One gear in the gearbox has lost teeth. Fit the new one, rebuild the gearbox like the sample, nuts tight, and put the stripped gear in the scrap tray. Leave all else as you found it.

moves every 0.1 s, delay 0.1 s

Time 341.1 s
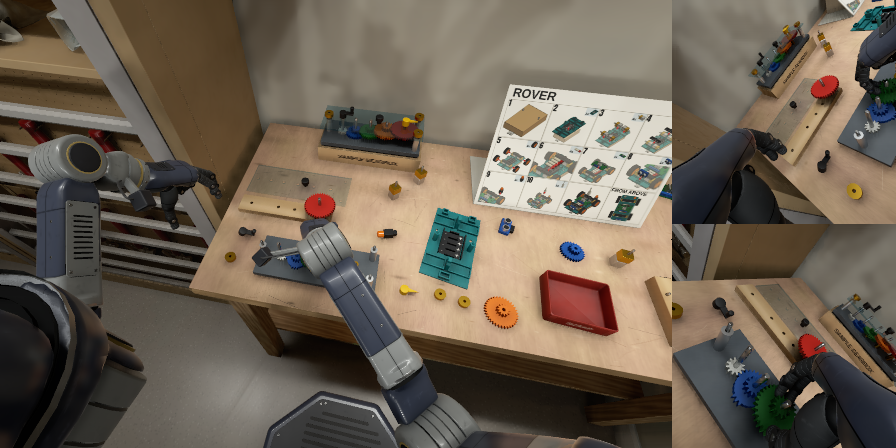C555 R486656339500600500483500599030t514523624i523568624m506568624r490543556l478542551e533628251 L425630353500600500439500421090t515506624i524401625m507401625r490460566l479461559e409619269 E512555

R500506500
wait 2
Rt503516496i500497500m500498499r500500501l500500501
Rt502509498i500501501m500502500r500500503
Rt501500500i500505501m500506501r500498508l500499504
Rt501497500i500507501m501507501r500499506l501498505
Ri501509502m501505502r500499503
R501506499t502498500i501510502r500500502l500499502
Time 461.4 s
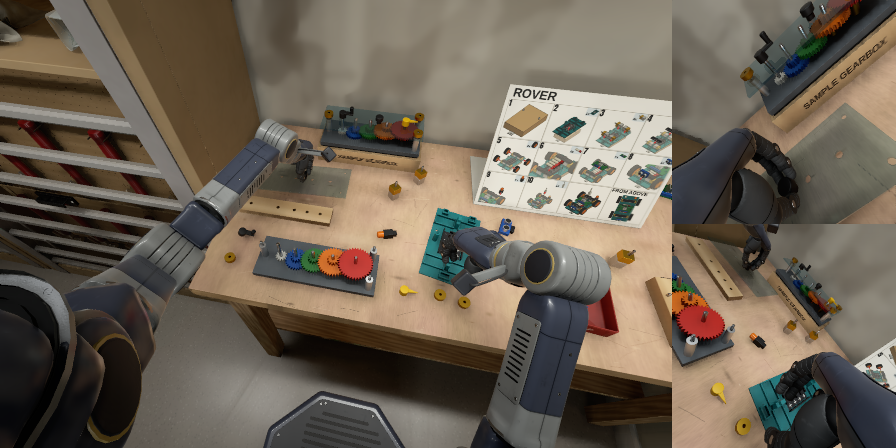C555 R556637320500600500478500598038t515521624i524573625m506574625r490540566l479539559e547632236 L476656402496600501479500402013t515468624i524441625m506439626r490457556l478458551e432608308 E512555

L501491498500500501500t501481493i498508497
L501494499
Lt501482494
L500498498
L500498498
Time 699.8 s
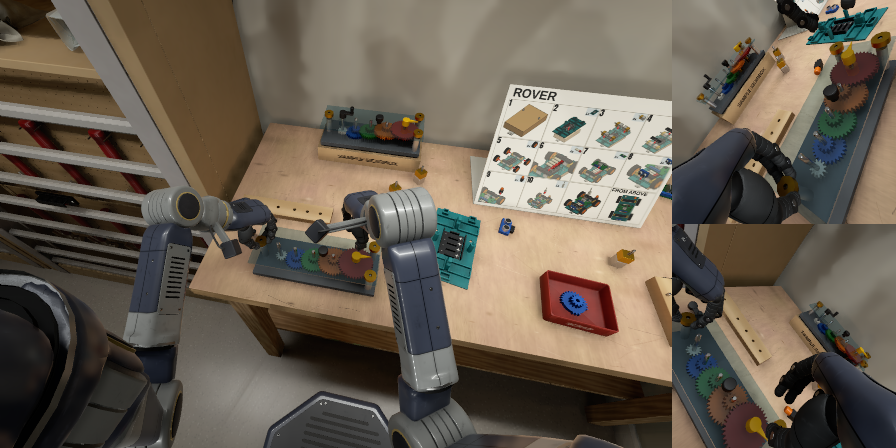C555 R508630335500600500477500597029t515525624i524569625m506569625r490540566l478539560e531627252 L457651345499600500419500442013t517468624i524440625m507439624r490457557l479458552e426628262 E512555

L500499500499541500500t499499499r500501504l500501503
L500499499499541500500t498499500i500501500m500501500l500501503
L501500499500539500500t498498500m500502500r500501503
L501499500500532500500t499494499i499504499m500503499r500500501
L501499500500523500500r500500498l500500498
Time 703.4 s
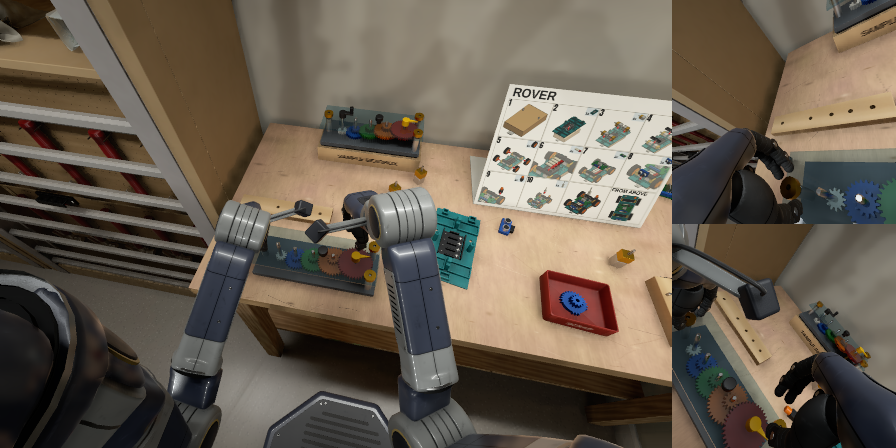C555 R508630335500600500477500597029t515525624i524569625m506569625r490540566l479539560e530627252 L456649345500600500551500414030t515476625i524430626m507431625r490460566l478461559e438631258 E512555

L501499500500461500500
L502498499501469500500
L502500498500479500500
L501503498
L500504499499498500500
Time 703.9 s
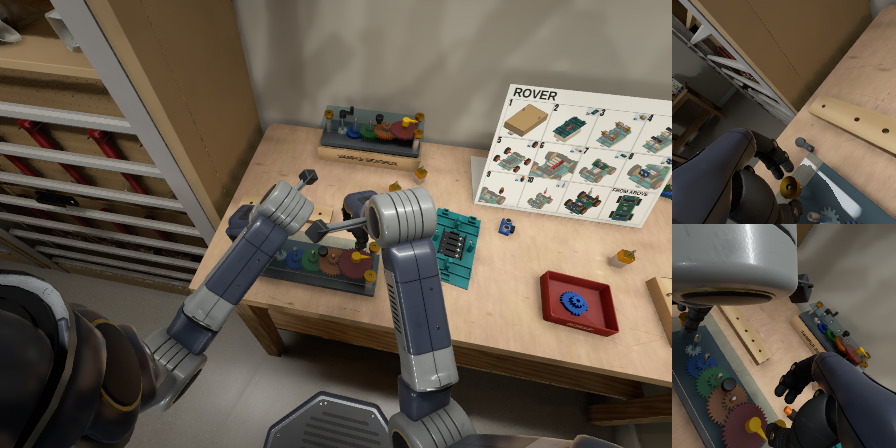C555 R508630335500600500478500597029t515525624i524569625m506569625r490540566l479539560e530627251 L456650344500600501586500449030t515476625i524430626m507431625r490460566l478461559e434628274 E512555

L500503499
hold
hold
hold
Lt500495500i500506500m500504501
hold
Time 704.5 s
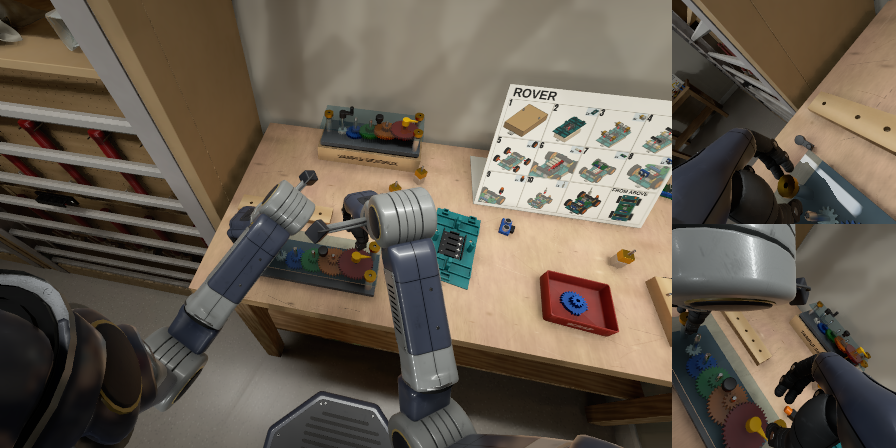C555 R508630335500600500477500597029t515525624i524569625m506569625r491540566l478539560e530627251 L456651344500600500586500450029t515475625i524431626m507431625r490460566l478461559e434628274 E512555

Lt500494500i500502500m500505500
Lt500497499i499505499m500502499
Lt500494498i499506498m500502498r500500499l501500499
Lr500500498l501500498
L500499499500504500500t500493498i500505499m500504499r500500497l501500497
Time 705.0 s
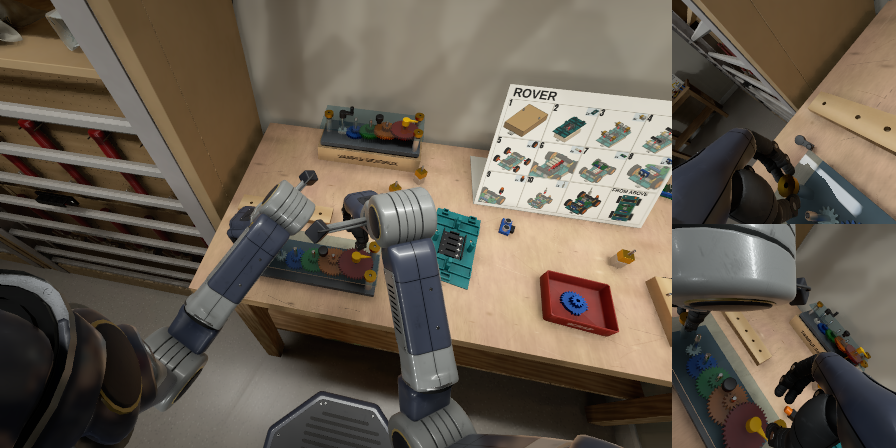C555 R508630335500600500477500597029t515525624i524569625m506569625r490540566l479539560e530627251 L456651344500600500586500449019t515469624i524436625m506436624r490460565l479461558e434628274 E512555

L500499499500512500500t501492498i499506499r500500497
L500500499500522500500t501492498r500500497l500500498e499505476
L500500498500533500500t501491498i499505499m500503499r500500497l500500498
L500500498500538500500t501490498i499506499m500504499r500500497l500499498
L501500499500538500500t501490497i499508497r500499498l501499498
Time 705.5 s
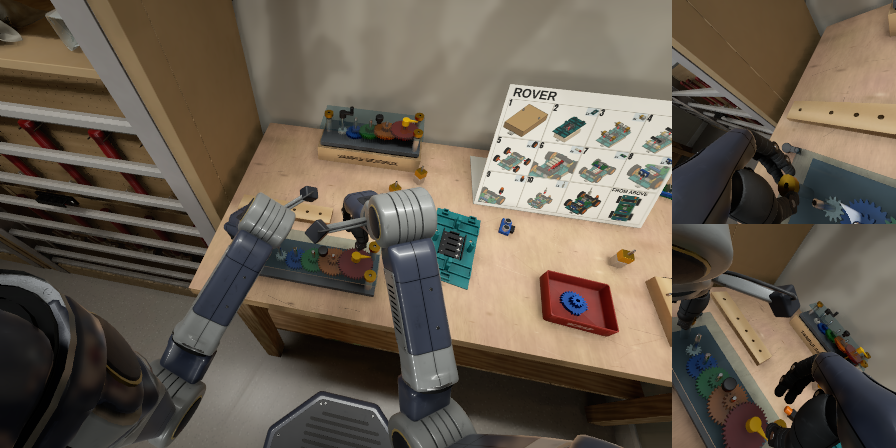C555 R508630335500600500477500597029t515525624i524569625m506569625r490540566l479539560e530627252 L456651344500600499553499415012t516466623i523439625m506439624r490460560l479460555e439632258 E512555

L501500500501538500500t500489497i499507498m500505499l500499498
L500500500501538500500t500488496r499499499
L501499500501538500500t500491497i499504499m500503499r499499498l500499498
L501499500501540500500t500494498i500503499m500501499
L501500500501541500500t500496499i500501500r500499498l500499499
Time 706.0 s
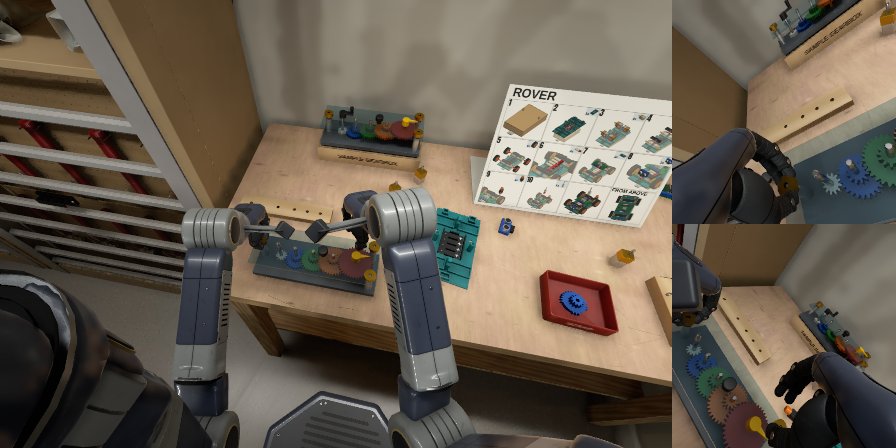C555 R508630335500600500477500597029t515525624i524569625m506569625r490540566l479539560e530627252 L456651345500600499482500402011t516466623i523441625m506440624r490458557l479459552e450632250 E512555

L501500499500541500500t500497499i500499500m500499500r500499500e458498517
L501499499500541500500t500498500r500500501l500500501
L501500499500541500500m500499501r500501503l500501502
L501500499500541500500t500498500m500499501r500501503l500501503
L500500499500541500500t499498499r500501503l500501503
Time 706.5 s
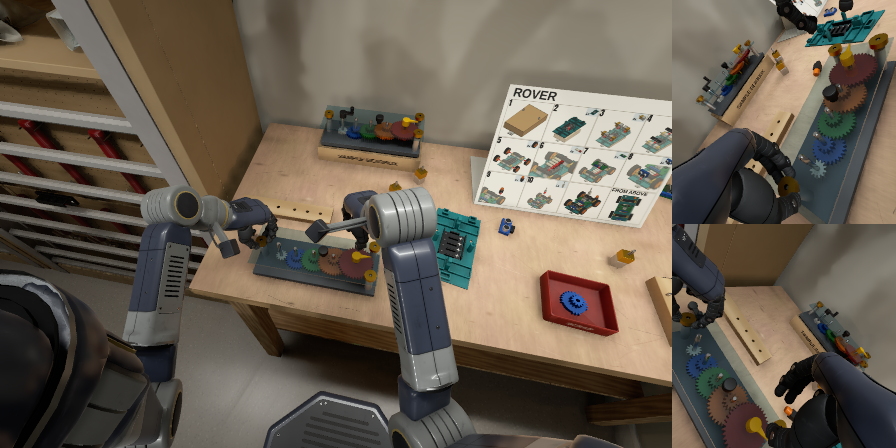C555 R508630335500600500477500597029t515525624i524569625m506569625r490540566l479539560e531627252 L457651345500600500418500443015t517469624i523440625m506439625r490459559l478459553e426628262 E512555

L500500499499541500500e460477535
L500500499499541501500t497499500r500500502l501501502
L500500500500539501500t498497500i500501500
L500500500500531500500t498493499i500503500m500503499
L500499499499522500500t498492498r500499498l500499498
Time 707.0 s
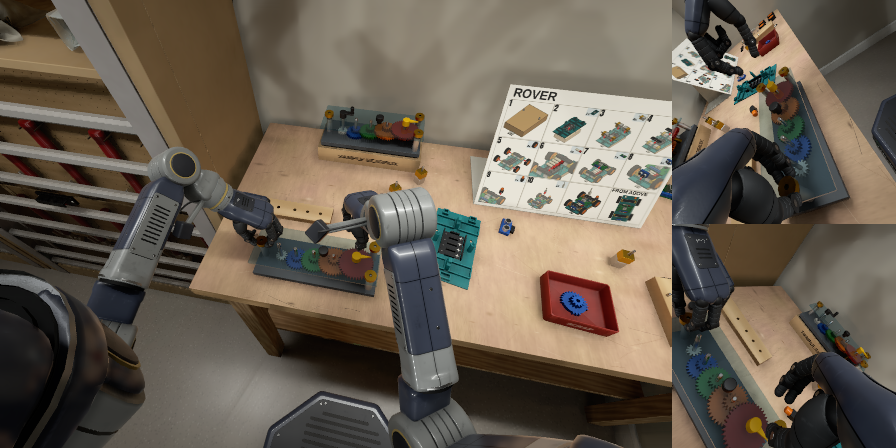C555 R508630335500600500477500597029t515525624i524569625m506569625r490540566l479539560e531627251 L457651345500600500401500511015t518468625i524439625m506438625r490459562l479461556e412617280 E512555

L500499499499512501500t498495498i500502499m500502499l500500498
L500500499500504501500t498496498m500501499r500500497l500499498
L501500499t497498499i500501499r500500499
Lm501500500r500500501l500500501
Lt498499500m500500501r500500501
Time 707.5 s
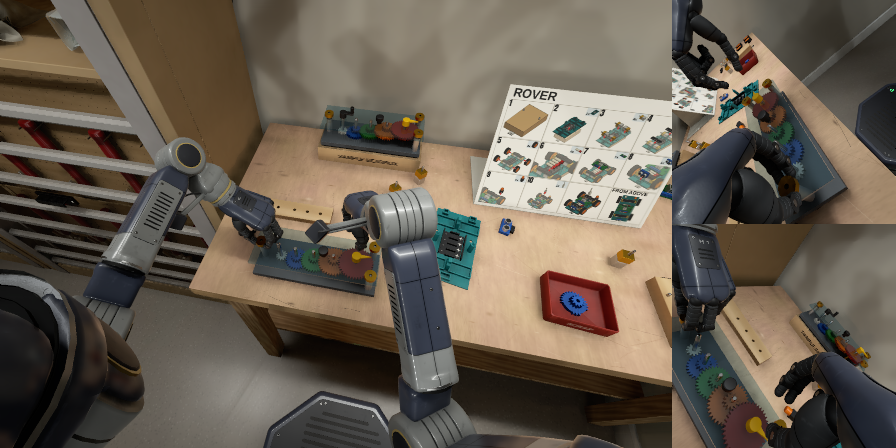C555 R508630335500600500477500597029t515525624i524569625m506569625r490540566l479539560e531627251 L457651345500600500402500522015t518469624i524439625m506438625r490458560l479459554e411615283 E512555

Lt500499500i499500500m499500500l500501500
Lt501500500i500499500m499499500r500500499l500500499
Lt500502499i500497500m500498499
Lt500503500i500496500m500496500
Lt499505500i500495500m500495500
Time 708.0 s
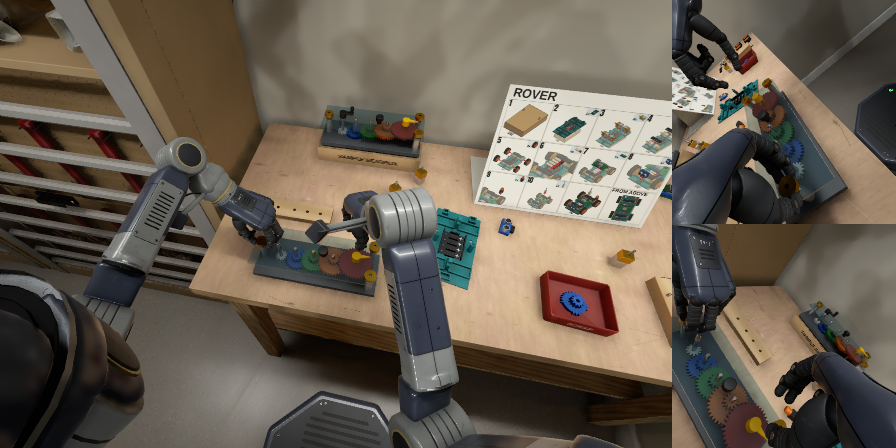C555 R508630335500600500477500597029t515525624i524569625m506569625r490540566l479539560e531627251 L457651345500600500402500522019t518470624i524437625m506436625r490458560l479460554e411615283 E512555

Lt498506500i500495500m500495500r500500502l500500502
Lt497506500l500501504
Lt497503500
Li500499501m500499501r500500502
L500499499500498500500t499499501r500500502l500500502
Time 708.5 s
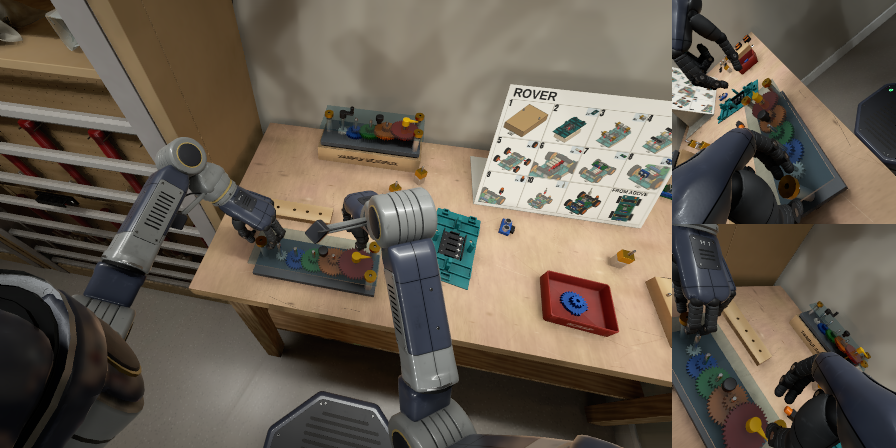C555 R508630335500600500477500597029t515525624i524569625m506569625r490540566l479539560e531627251 L457651345500600500402500522031t515477624i524431625m506431625r490458562l479461558e411615283 E512555

L501499499500489500500r500500502
L501499499500478500500t500499500r500501503
L500498498500467500500e510517470
L500498498500459500500
L501498499500455500500
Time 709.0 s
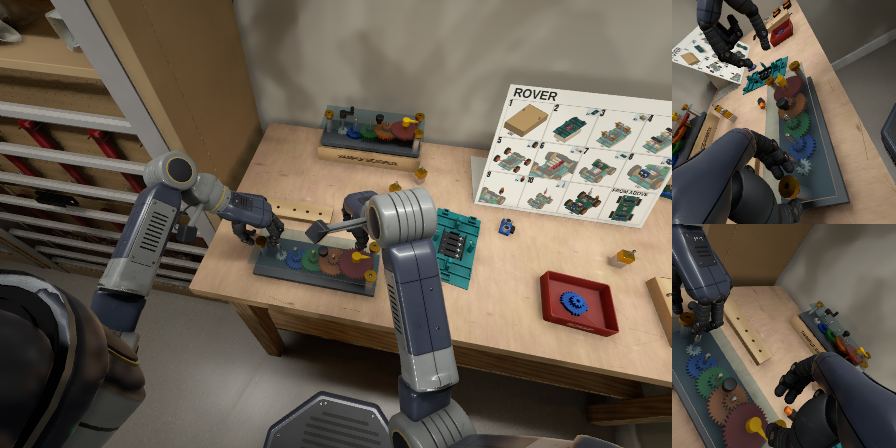C555 R508630335500600500477500597029t515525624i524569625m506569625r490540566l479539560e531627251 L457650345500600499404500473030t515475624i524431626m506430626r490460566l478461559e416623270 E512555

L502498499500454501500
L502498499501455501500
L501498499501455501500
L501498498500455500500
L501499498500455500500
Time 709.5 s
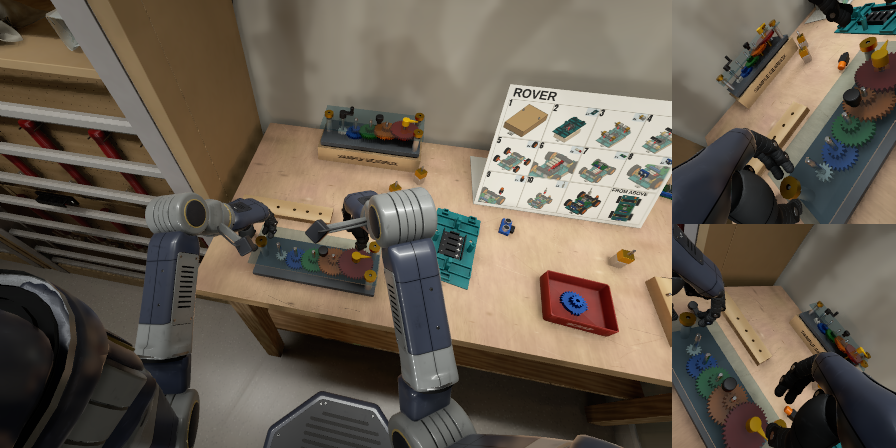C555 R508630335500600500478500597029t515525624i524569625m506569625r490540566l479539560e530627251 L456650345501600500460500408030t515475624i524431626m506430626r490460566l478461559e443632253 E512555

L501499499500455501500
L501499499500457501500
L501499499500460501500
L501501498499462501500
L500501499499461501500
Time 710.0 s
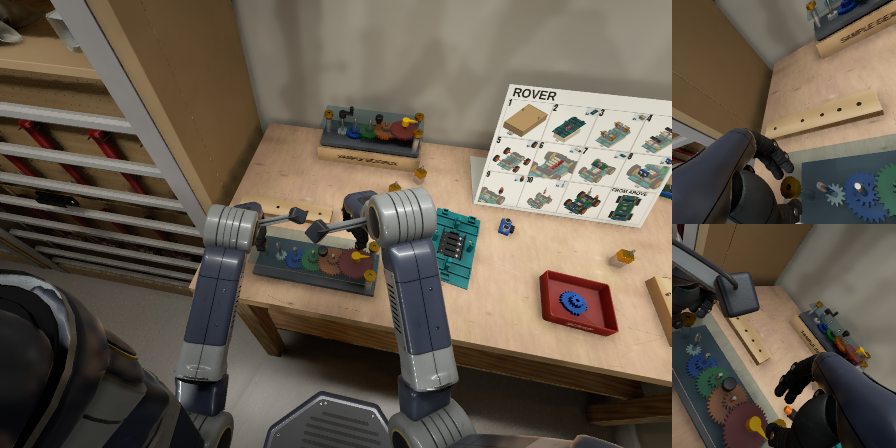C555 R508630335500600500477500597029t515525624i524569625m506569625r490540566l479539560e530627252 L456649345500600500539500408030t515475624i524431626m506430626r490460566l478461559e444632253 E512555

L500500500500458500500
L501498500501461500500
L502498500500469500500
L501501499499480500500
L501504498
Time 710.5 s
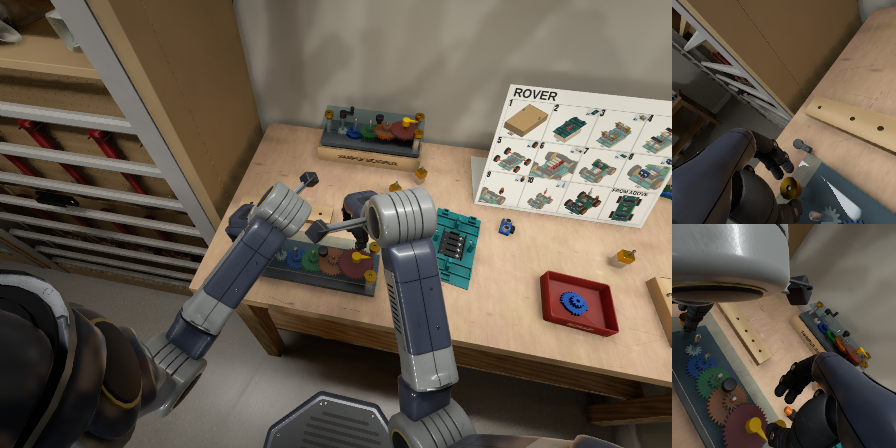C555 R508630335500600500478500597029t515525624i524569625m506569625r490540566l479539560e530627251 L456650344500600501586500448030t515475624i524431626m506430626r490460566l478461559e434628274 E512555

L500504498
L500502499500500500500
L501500499
hold
hold
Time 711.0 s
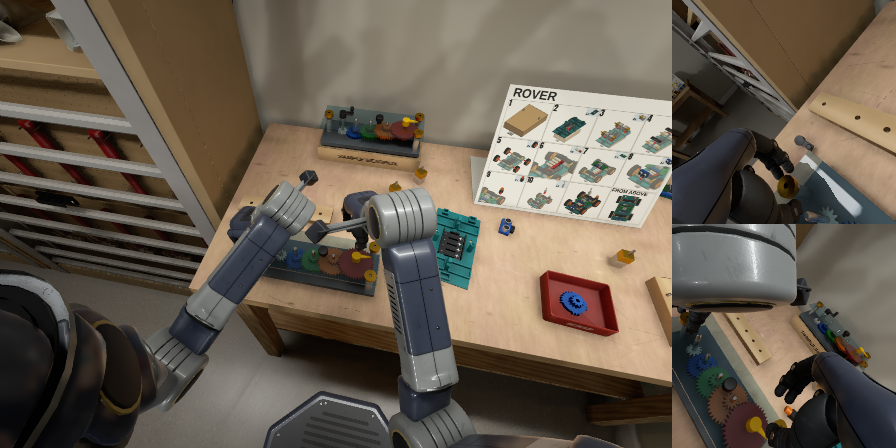C555 R508630335500600500477500597029t515525624i524569625m506569625r491540566l478539560e530627251 L456651344500600500586500450030t515475624i524431626m506430626r490460566l479461559e435628274 E512555

Lt500496500i500502499m500506499
hold
Lt500496500i500501500m500505500
Lt500499500i500499500m501500500
Lt500496499i500502500m500502499
Lt501490497i499505499m500505498r500500497l501500498
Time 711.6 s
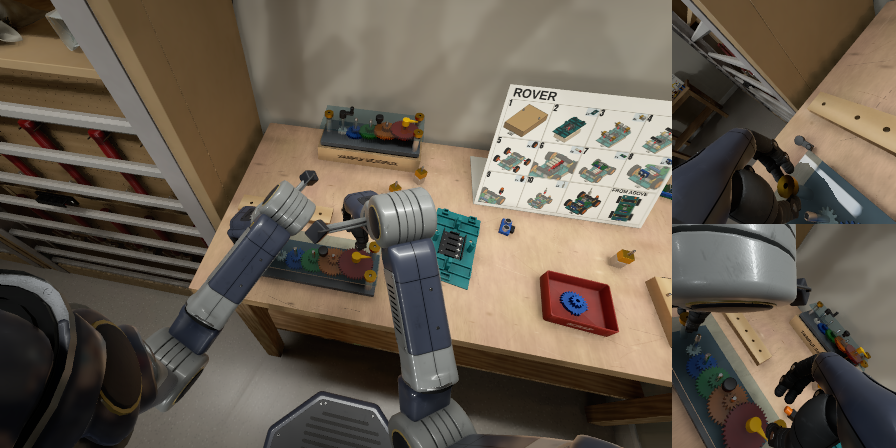C555 R508630335500600500477500597029t515525624i524569625m506569625r491540566l479539560e530627251 L456651344500600500586500449023t515471624i524432625m506435625r490460566l478461559e435628274 E512555

Lt501492498i499504499m500504498
Li500503499m500505498r500500497l501499497
L500499499500505500500t500492498i500503499m500506498r500500497
L500499499500513500500t501490497i500504499r500500497l501499498
L500500499500523500500t501487497i499505499m500507498r500500497l500500498e500505475
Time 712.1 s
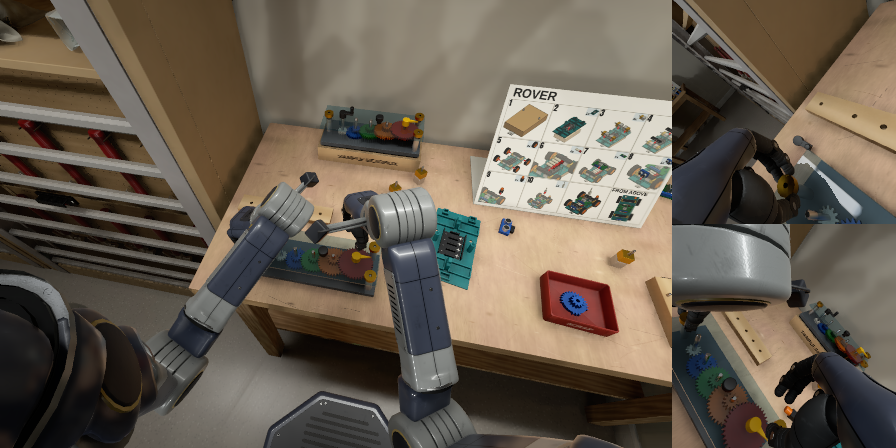C555 R508630335500600500477500597029t515525624i524569625m506569625r490540566l479539560e530627251 L456651344500600500581500441019t516470624i524436624m506436625r490460561l479460556e435629271 E512555

L500500499500533500500i499504499r500500497l500500498
L501500499500539500500t501487496i499505499l500500498
L501500499500540500500t501485495i499506498m500507497r500499497l500499498
L501500499501539500500t501484494i499508498m500509497l500499498
L502500500501539500500l500499498
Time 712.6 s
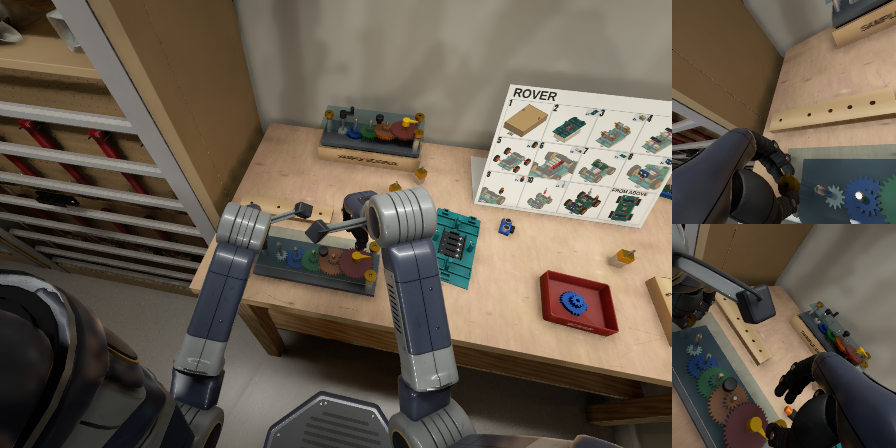C555 R508630335500600500477500597029t515525624i524569625m506569625r490540566l479539560e531627252 L456651345500600499524499403014t516466623i524437624m506437624r490459557l479459553e450632250 E512555

L501499500501541500500r499499499
L501500499501541500500i499506498
L501500499500541500500
L501500499500541500500r500498499
L501500499500541500500e450493522
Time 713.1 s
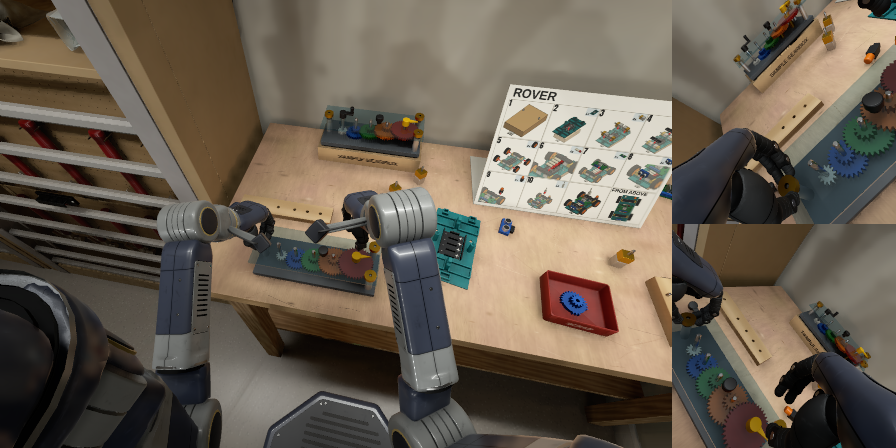C555 R508630335500600500477500597029t515525624i524569625m506569625r490540566l479539560e531627252 L456651345500600500448500414014t517467623i524437624m506439625r490458556l478459551e441632255 E512555

L502499499500541500500
L501500499500541500500
L502500499500541499500
L502499498499540499500
L502499498499540500500
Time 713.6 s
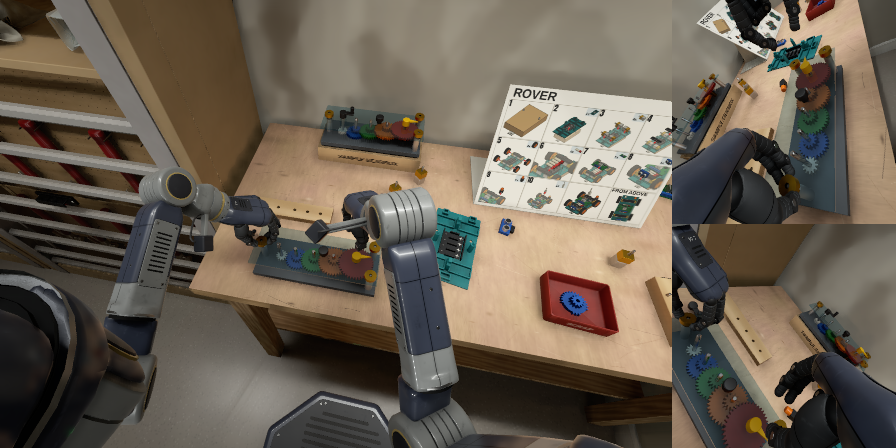C555 R508630335500600500477500597029t515525624i524569625m506569625r490540566l479539560e531627251 L457651345500600500403500476014t517467623i524437624m506439625r490456555l478459551e417623271 E512555

L502500499500537500500
L502499498500528500500
L501499498500518500500e492488517
hold
R501499499 L501499498500502500500t499486496i499505499m500505498
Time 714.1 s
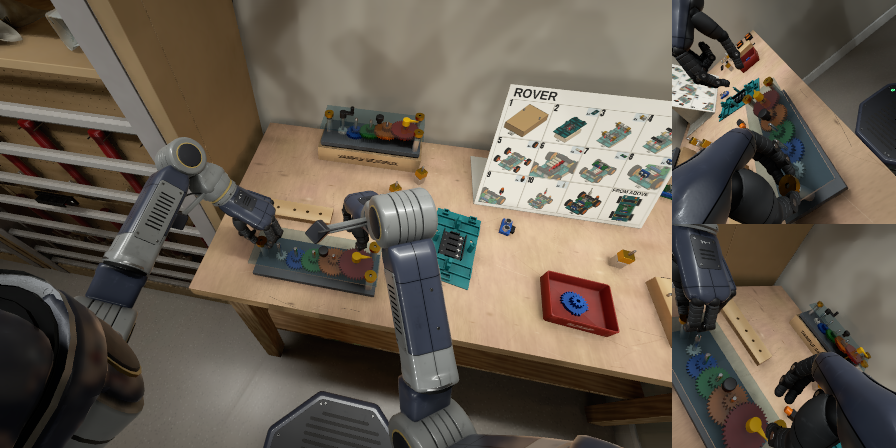C555 R508630335500600500477500597029t515525624i524569625m506569625r490540566l479539560e531627251 L457651345499600500402500521014t517467623i524437624m506439624r490456555l478459551e411615283 E512555

Lt498489497i499504499m500504498
Lt499487496i499505499m500505498
Lt500492498i499503500m500503499
Lt501499500i500501500m500501500
Lt501501500i500499500m500499500
L501500499t501502500i500497500m500497500
Lt500503500i500496500m500496500
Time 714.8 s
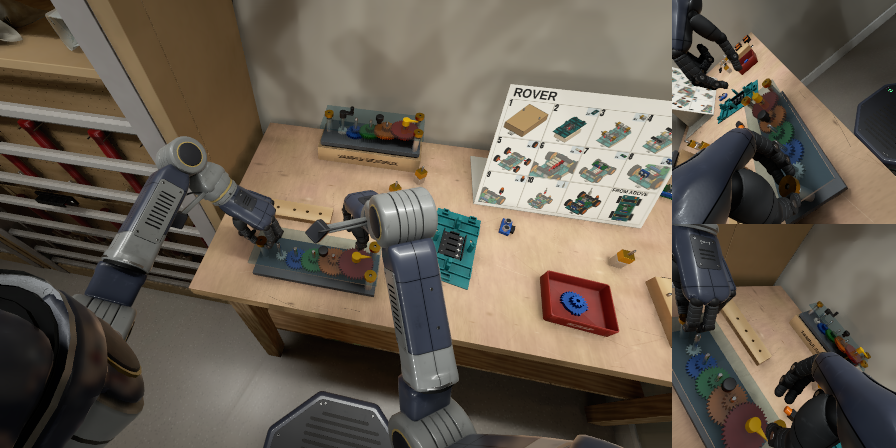C555 R508630335500600500477500597029t515525624i524569625m506569625r490540566l479539560e531627251 L457651345500600500402500522018t517469624i524436625m506437625r490456555l478459551e411615283 E512555

Li500496500
Lt500502500i500499500m500497500r500500501
Lm500497500r500501501l501501501
Lm500498500
hold
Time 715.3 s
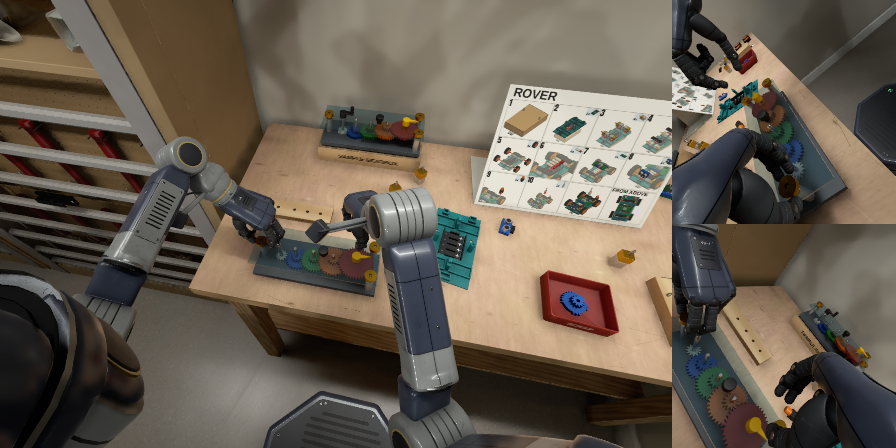C555 R508630335500600500477500597029t515525624i524569625m506569625r491540566l478539560e531627251 L457651345500600500402500522026t517473624i524433625m506432625r491457556l477459552e411615283 E512555

L500499499500495500500
L500499499500486500500
L501498498501475500500
L501498498501464500500r499500501l502500501
L501498498500457500500l501500501
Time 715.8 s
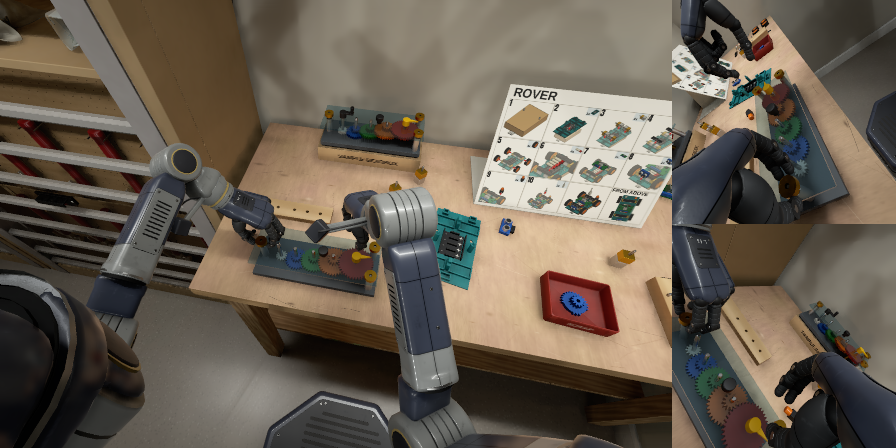C555 R508630335500600500477500597029t515525624i524569625m506569625r491540566l479539560e531627251 L457651345500600500400500493026t517473624i524433625m506432625r490458557l478460552e416622272 E512555

L501498498500455500500
L501498499500455501500t499501500i500499500r500500502l500500502
L501498500500455501500i500498500m500499500r500501505l501501503
L501498500500454500500t499502500r500500504l501502503
L501498499500454501500r500500503l501501503
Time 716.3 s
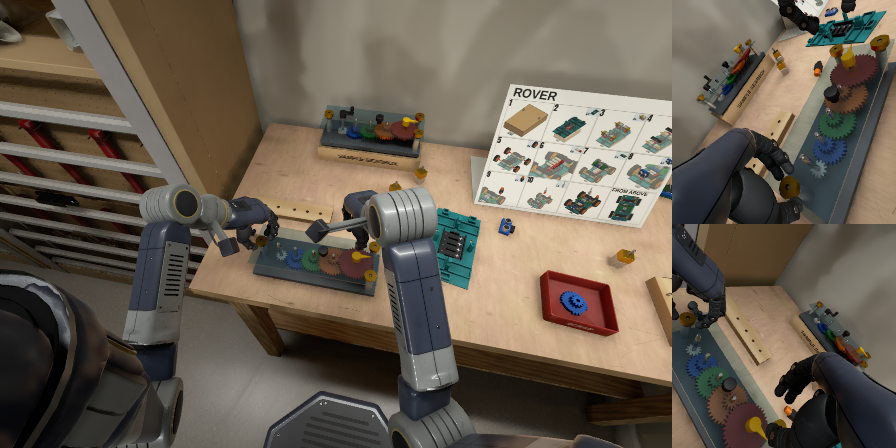C555 R508630335500600500477500597029t515525624i524569625m506569625r490540566l479539560e530627252 L456650345500600499442500419027t516474624i524432625m506432625r490458561l478460555e440632255 E512555

L501498498500455501500t499501500r500500502
L501498498500455501500r500500502l500500502
L501499498500457501500
L501500499500460501500i500499500r500501501l500500502
L501501499500461501500r500501501e458498530
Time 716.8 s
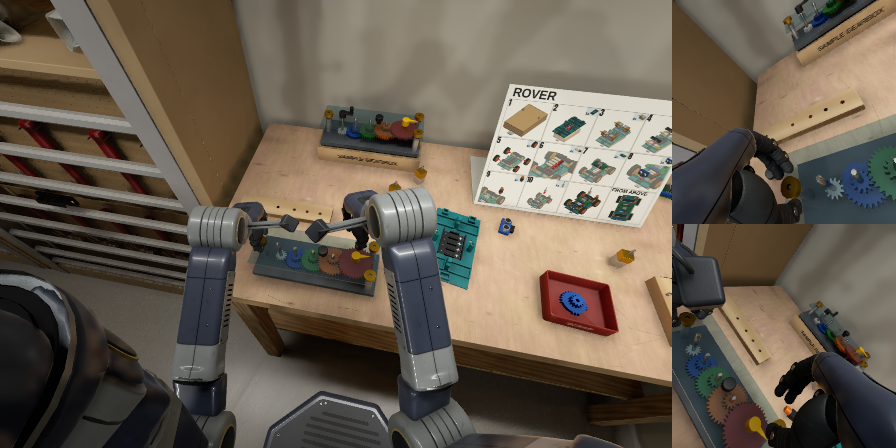C555 R508630335500600500477500597029t515525624i524569625m506569625r490540566l479539560e530627252 L456649345501600500523499403029t515475624i524431625m506431625r490458564l479461558e447632251 E512555

L500500499500459501500
L499499499500458501500r500501501
L501498500500465500500
L502499500500474500500
L502501499499485500500
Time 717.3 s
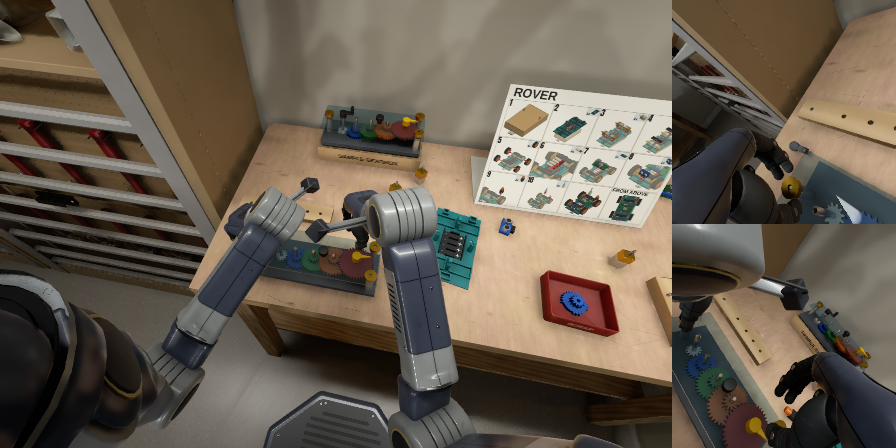C555 R508630335500600500478500597029t515525624i524569625m506569625r490540566l479539560e530627251 L456649344500600501582501442030t515475624i524431625m506431625r490460566l479461560e434628273 E512555

L501504498
hold
L499501499
hold
hold
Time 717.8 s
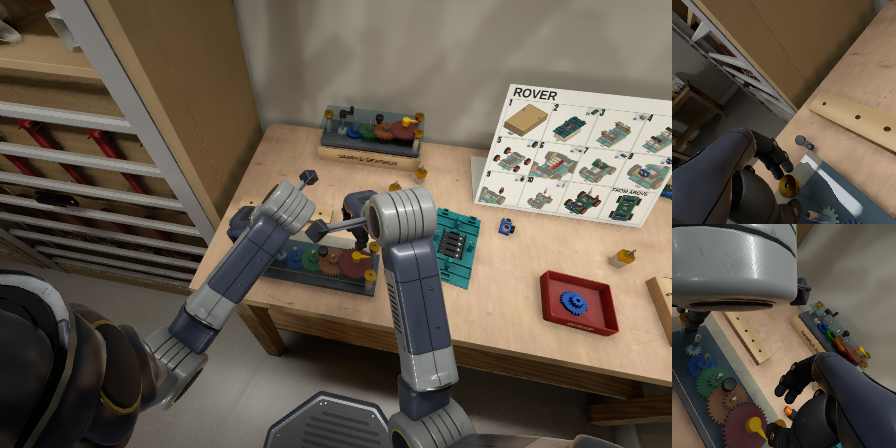C555 R508630335500600500477500597029t515525624i524569625m506569625r490540566l479539560e530627251 L456650344500600500586500449030t515475624i524431625m506431625r490460566l479461560e435628274 E512555

Lt500498500i500502500m500502500
Lt500496500i500504500m500504500
hold
Lt500496500i500504500m500504500
L501499499t500501500i500504500
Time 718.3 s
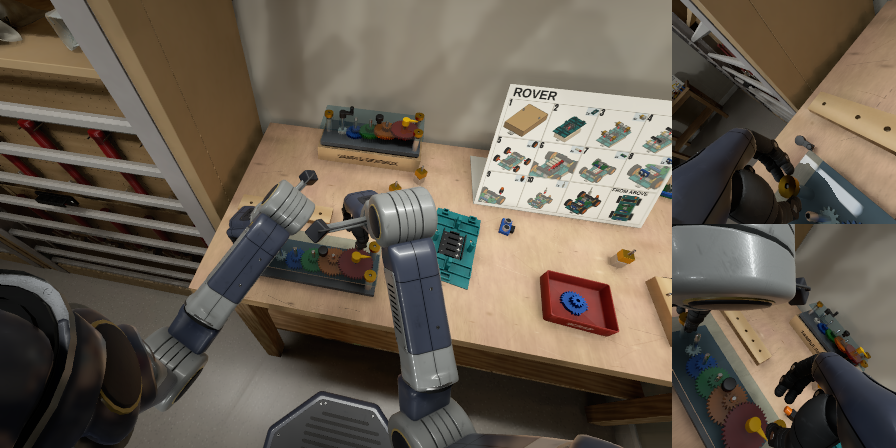C555 R508630335500600500477500597029t515525624i524569625m506569625r490540566l479539560e530627251 L456650344500600500586500449022t515472624i524435625m506435625r490460566l479461560e435628274 E512555

Lt500496499i500501500m500501500l500500499
Lt501489497i499503499m500504498r500499498l500499498
Lt502481494i499507497m500508496r500500497l501500497
Lt502481494r500500497l501499497
L500499499501508500500t501481494i499508497m499509496r500500497
L500499499500517500500i499508498m499509497r500500497l500500498e497503482
